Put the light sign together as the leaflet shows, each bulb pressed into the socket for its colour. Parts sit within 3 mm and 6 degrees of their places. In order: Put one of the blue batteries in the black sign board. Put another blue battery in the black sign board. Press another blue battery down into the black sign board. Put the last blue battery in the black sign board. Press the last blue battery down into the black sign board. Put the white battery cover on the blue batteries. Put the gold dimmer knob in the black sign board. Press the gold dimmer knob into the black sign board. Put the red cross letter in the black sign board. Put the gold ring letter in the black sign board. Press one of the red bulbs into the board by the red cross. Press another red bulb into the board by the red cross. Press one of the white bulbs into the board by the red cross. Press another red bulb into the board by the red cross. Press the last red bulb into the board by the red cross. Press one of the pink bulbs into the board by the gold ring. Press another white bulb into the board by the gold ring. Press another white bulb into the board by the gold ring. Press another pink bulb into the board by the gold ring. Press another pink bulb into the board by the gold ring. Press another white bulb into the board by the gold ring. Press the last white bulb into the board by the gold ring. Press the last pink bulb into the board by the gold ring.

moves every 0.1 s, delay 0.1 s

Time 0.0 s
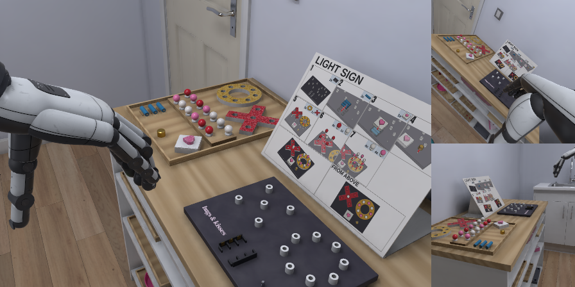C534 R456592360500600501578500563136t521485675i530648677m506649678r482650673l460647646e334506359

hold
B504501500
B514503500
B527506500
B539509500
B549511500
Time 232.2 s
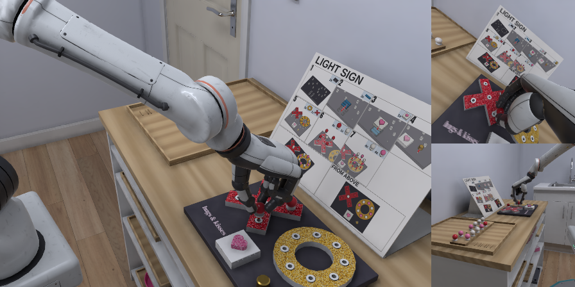C534 R524640409499600501587500549011t521550676i534582678m509584678r486561579l469559572e402534397

hold
R499499501
hold
hold
R499500500
R499501500
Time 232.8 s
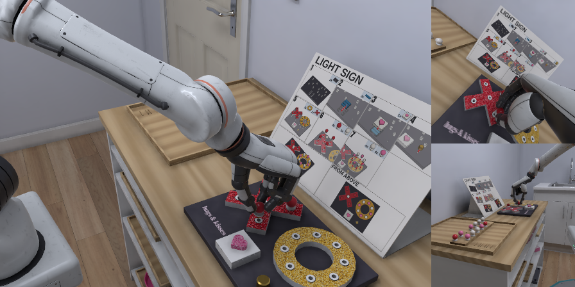C534 R524640409499600501587500549011t521550676i534582678m509584678r486561579l469559572e402534397

R500502501
R501503501
R500503501
R499503501
R499502500
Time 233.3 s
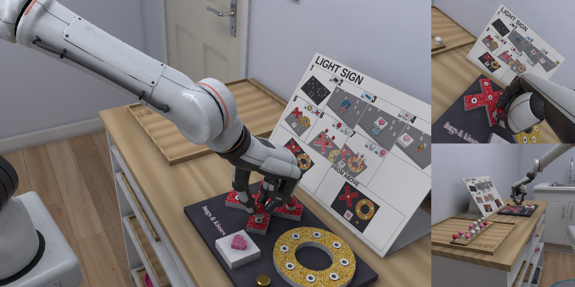C534 R524641409499600501587500549011t521550676i534582678m509584678r486561579l469559572e403534397

R500502500
hold
R500502500
hold
R500502500
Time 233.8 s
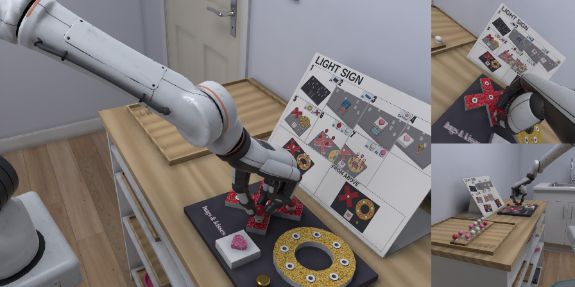C534 R524642410499600501587500549011t521550676i534582678m509584678r486561579l469559572e403534397

R499502500
Rt503515496i498491497m500493497
Rt503517495i498490497m500492497
Rt503519494m500491496
Rt503520493i497489496m500490496
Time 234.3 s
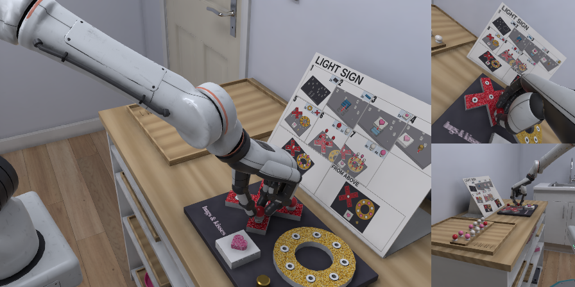C534 R524643410499600501587500549011t521550676i534582678m509584678r486561579l469559572e403534397

hold
R500502500t504525490i497486494m499488494
Rt504526490m499487494
R499503500t504527490
R499503500i497486495
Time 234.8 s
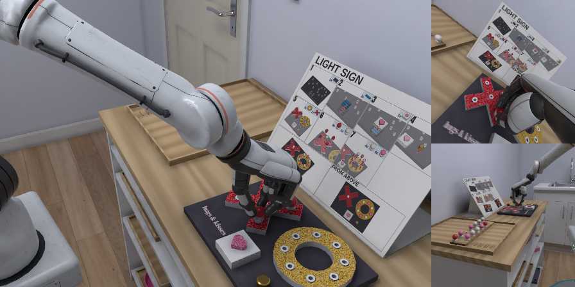C534 R524643410499600501587500549010t521551676i534581677m509583677r486561579l469559572e404534397

R500504500
R500504500
R499505500
R500505500
R500506499
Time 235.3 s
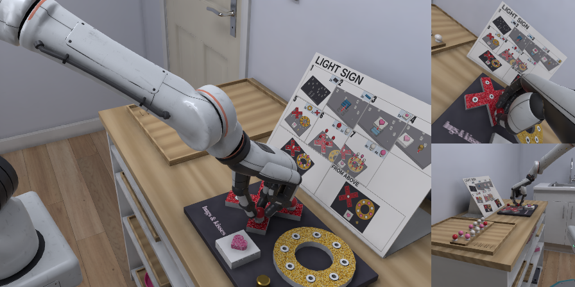C534 R524644409499600501587500548010t521551676i534581678m509583677r486561579l469559572e404534397

hold
R499505500
R499505500
R499506500
R499507500
hold
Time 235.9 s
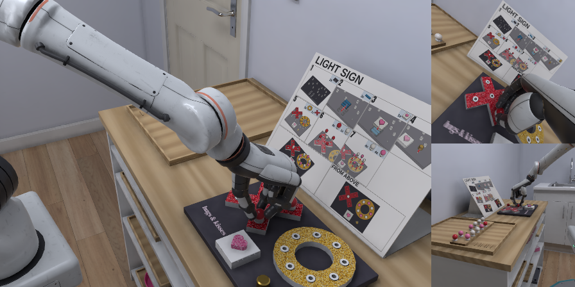C534 R524645409500600501587500548010t521551676i534581678m509583677r486561579l469559572e404535397

hold
R499505499t502514496i498493498m500494498
R499502499t500501500i500499500m500499500
R499500500t500499500i500501500m500501500
R499499500t500499500i500501500m500501500
R500494500t500498500i500502500m500502500
R500488500t500498500i500503500m500503500
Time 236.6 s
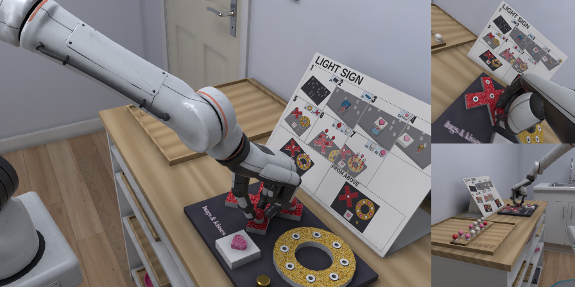C534 R524645409499600501587500549014t521549676i535583678m509585678r486561579l469559572e404535397

R499484500t500492500i499509500m500507500r500497504l501497503
R499484500t500493500r500496505l501496505
R500490500r500498509l501498508
Rr500499506l501499506
Rl501500505
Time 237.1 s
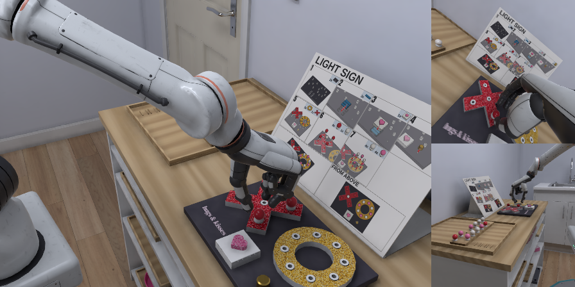C534 R524638409499600501587500549030t521541676i534592678m509592678r486558585l469556578e401534397

R499499500r500500503
R499498502r500500503l500500503
R498495509r500500503
R496492518r500500503
R494492529
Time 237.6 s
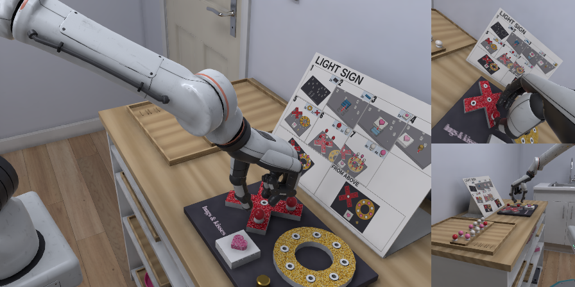C534 R524637411499600501587500548031t521541676i534593678m509593678r486557592l470555584e401534397

R492494538
R489496542
R488497543
R487496545
R487496546
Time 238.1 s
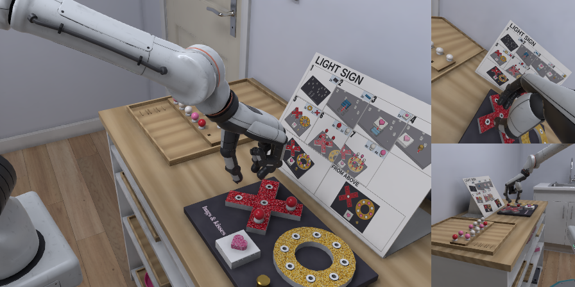C534 R519635431499600500588501548031t521541676i534593678m509593678r486557594l470555584e396534399

R487498545
R488499545
R487499546
R488499546
R490499546
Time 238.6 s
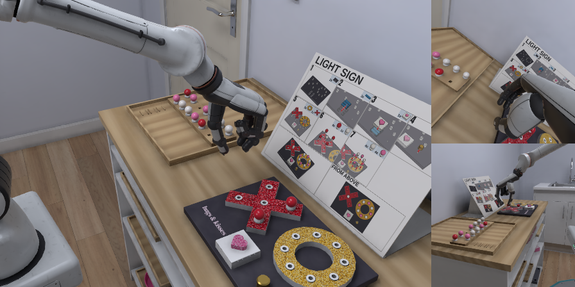C534 R512634456499600500588501548031t521541676i534593678m509593678r486557594l470555584e394534400

R492500546
R493501546
R495502545
R496503546
R497504546
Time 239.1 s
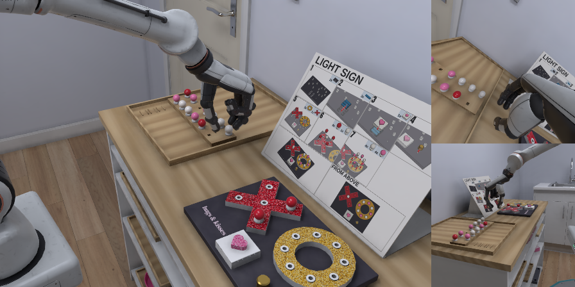C534 R507634482499600500588501548031t521541676i534593678m509593678r486557594l470555584e401534406

R496506545
R496508543
R495511536
R496513527
R498513516
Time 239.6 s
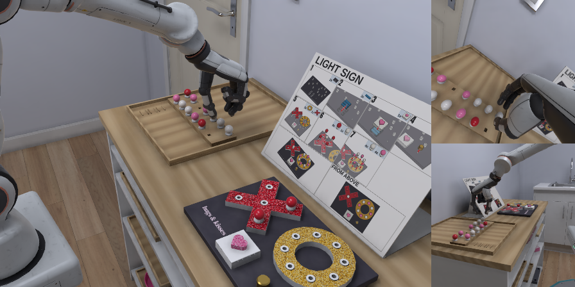C534 R505639506499600500588501548031t521541676i534593678m509593678r486557594l470555584e409538417

R499512507
R499507501
hold
hold
hold
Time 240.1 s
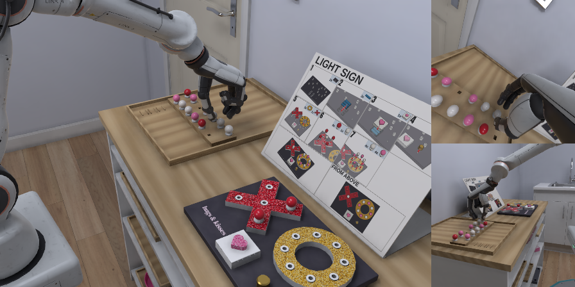C534 R504644511499600500587501549031t521541676i534593678m509593678r486557594l470555584e412539421

hold
hold
R500499498
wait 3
R499500499
R499502498
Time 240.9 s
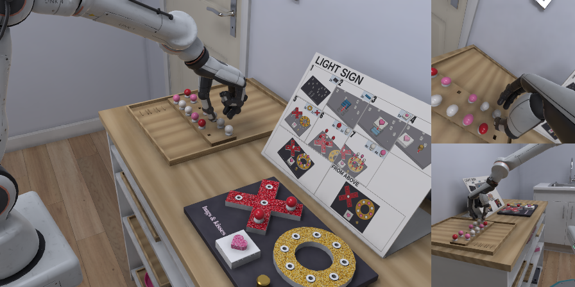C534 R505644510499600501587500549031t521541676i534593678m509593678r486557594l470555584e412539421

R499504498
R499505499
R499505500
R499505499
R499505499
